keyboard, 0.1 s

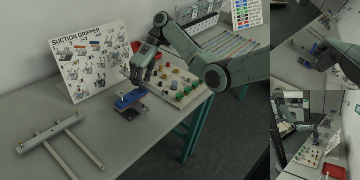R 65 553 754, 0 100 0, -70 0 -72, 24, tips 20 35 148, 31 78 150, 8 78 150, -14 52 68. Base. Camera 669, 4 62 78, 100 -6 0

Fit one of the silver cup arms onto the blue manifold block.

> f1 x15
